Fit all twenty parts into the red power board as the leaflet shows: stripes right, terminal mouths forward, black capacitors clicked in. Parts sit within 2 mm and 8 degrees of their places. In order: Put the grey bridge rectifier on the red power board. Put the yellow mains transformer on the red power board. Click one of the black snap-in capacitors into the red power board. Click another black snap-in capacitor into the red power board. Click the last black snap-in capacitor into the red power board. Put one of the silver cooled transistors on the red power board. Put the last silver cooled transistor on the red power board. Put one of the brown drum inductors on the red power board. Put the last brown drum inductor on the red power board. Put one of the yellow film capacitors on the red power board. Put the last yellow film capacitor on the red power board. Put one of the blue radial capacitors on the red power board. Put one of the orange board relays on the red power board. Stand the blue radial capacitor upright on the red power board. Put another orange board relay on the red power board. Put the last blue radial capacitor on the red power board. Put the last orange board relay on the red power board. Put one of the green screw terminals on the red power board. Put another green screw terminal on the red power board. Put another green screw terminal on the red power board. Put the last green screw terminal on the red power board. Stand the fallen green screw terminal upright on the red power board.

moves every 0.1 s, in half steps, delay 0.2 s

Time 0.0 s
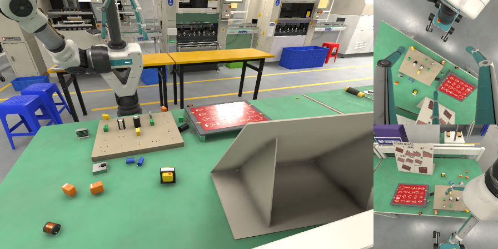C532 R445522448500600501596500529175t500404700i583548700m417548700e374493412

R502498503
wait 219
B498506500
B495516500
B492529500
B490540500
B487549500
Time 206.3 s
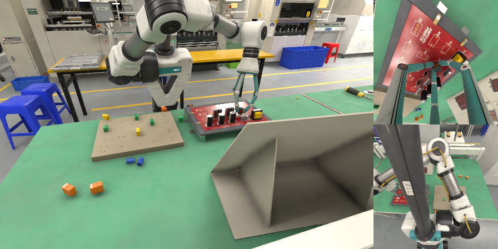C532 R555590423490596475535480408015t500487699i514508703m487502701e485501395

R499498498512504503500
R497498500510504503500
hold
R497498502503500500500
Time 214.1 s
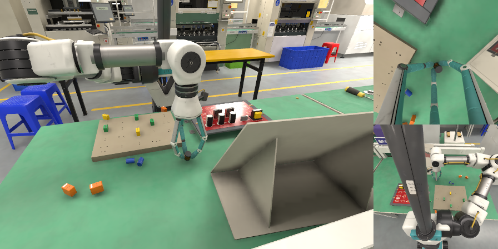C532 R499599362501600500533500406015t500487699i514508703m487501701e407526361

R501504502
hold
R501498502
hold
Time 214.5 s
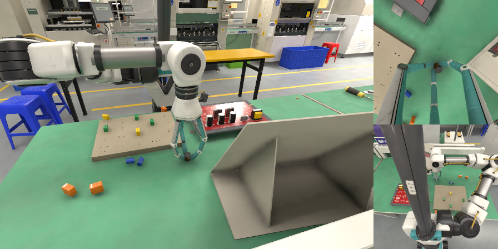C532 R499600362501600500533500406015t500487699i513508703m487501701e407527361

hold
hold
hold
hold
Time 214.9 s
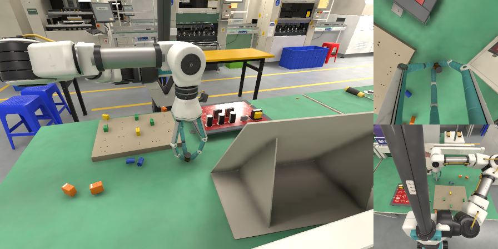C532 R499600362501600500533500406015t500487699i513508703m487501701e407527361

R501498504i493498498m506501499
R501496504i498499500m502500500
R502488503t500499500i501500500m499500500
R502480503t500498500i501501500m499501500
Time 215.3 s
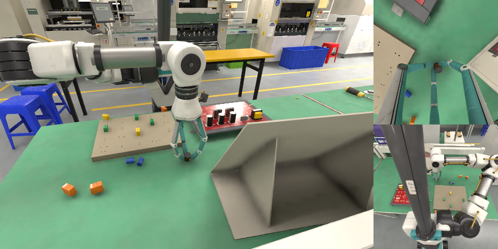C532 R499599362501600500533500406015t500487699i513508703m486501701e407527361

R502466503t500497500i501501499m498502499
R501456502t500497500i502502500
R501452502t500494500i506503499m495505499
R501456502t500489500i508505498m492509499
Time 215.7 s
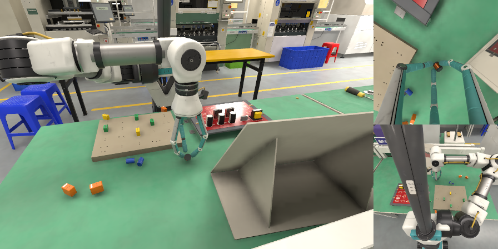C532 R499596363501600500533500406020t500484699i515509702m485502701e407526362

R501464502t500489500i508504497m492510499
R501472502t500494500i504502498m495507500
R500482503t500499500m499503500
hold
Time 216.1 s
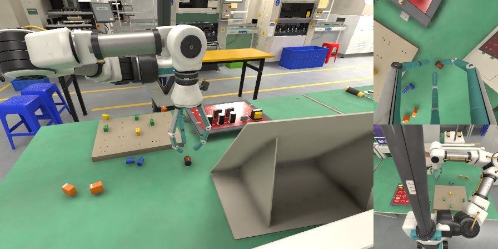C532 R499590362501600500533500406041t500473699i523514700m477511700e408523363

Rm501501500
R501496502
hold
hold
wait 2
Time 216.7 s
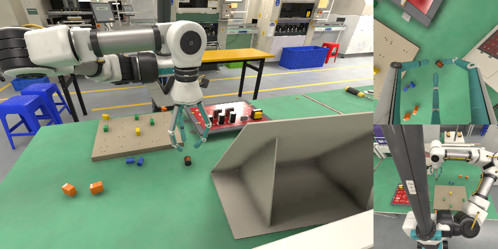C532 R499588362501600500533500406042t500473699i524514700m477514700e408522363

R502498503
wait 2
R502484503500494503500t500495500i504503500m495503500
R502470503500486503500t500489500i509505500m490505500
R506458501499464506500t500488500i510506500m489506500
R508456501500442510500t500492500e528490497
R514460499502418513500e544496493
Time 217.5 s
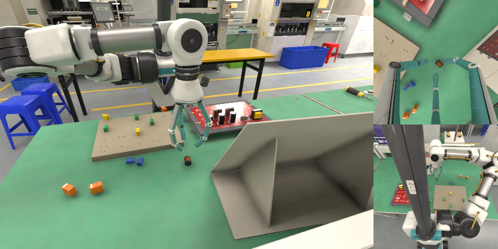C532 R499587362500600500536500407051t500468700i528516700m472516700e408521363

R520462497505404516500e552490494
R528470494507394517500e562478500
R533478491509392519500i501500500e566460509
R537488490510396517500e568468508
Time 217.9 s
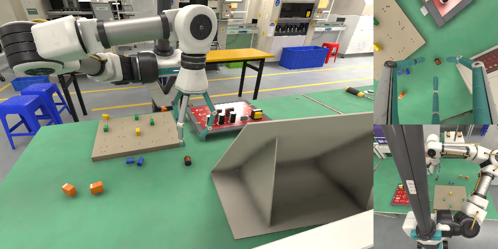C532 R501580362494600500568504427067t500460700i534520700m465520700e414519363

R537494490510404517500e568466512
R535504490511416515500e561482505
R530510490509430513500e554486505
R518516494509452509500e534494502
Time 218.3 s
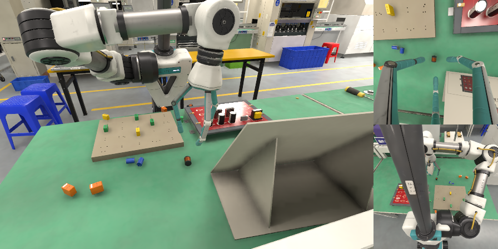C532 R506578360485599499596514477067t500460700i535520700m465520700e425514364

R509520499504472505500e518496501
R502516499501486502500e501498502
hold
hold
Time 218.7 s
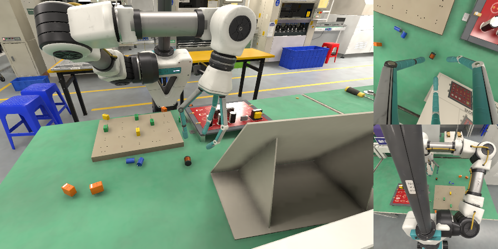C532 R509580359479598498597521509067t500460700i535520700m465520700e432511365

hold
hold
hold
Rt500498500i490494501m510494501
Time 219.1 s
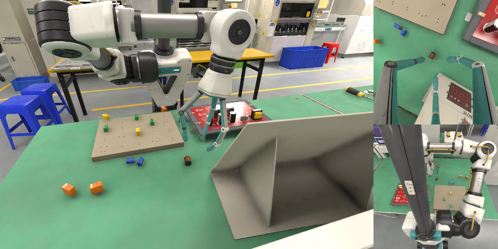C532 R509582358480598498597521511067t500460700i535520700m465520700e432511366

Ri488493500m512493500
Rt500498500i487493499m513493499
Ri487493498m513493498
Ri488493498m512493498
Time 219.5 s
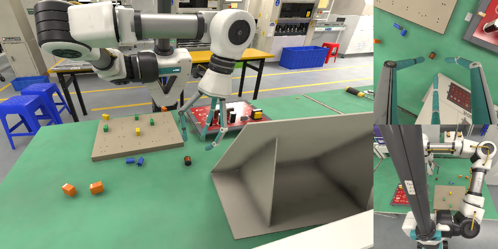C532 R509582358480598498597521511057t500459700i527515700m473516700e432511366

Ri489493499m511493499
Ri489494498m511493498
Ri489494498m511494498
Ri491495498m509495498
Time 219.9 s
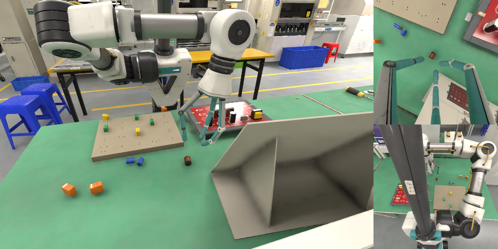C532 R509582358480598498597521511034t500458700i513507698m488507698e432511366

hold
hold
hold
R493532500
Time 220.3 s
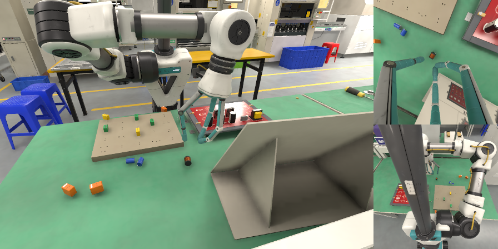C532 R509582358480598498597521511022t500458700i505501697m495501697e432511366

R484566499
R479592498e479544478
R479594498
R483576500
R488558501
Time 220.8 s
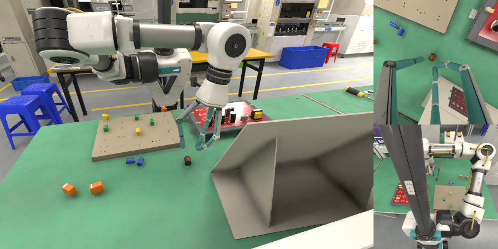C532 R507590358479598498597521511022t500458700i505501697m495501697e430514364

R494534502
hold
R500504503
hold
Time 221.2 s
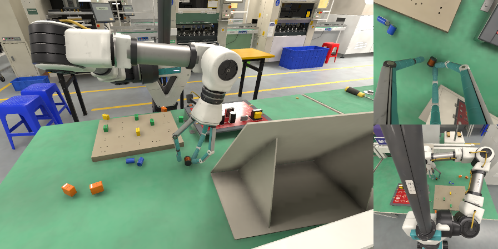C532 R504601358479598498597521511022t500458700i505501697m495501697e428519361

hold
Rt500503500i501502502m499503502
Rt500505500i500501502m501501502
Rt500505500i499501502
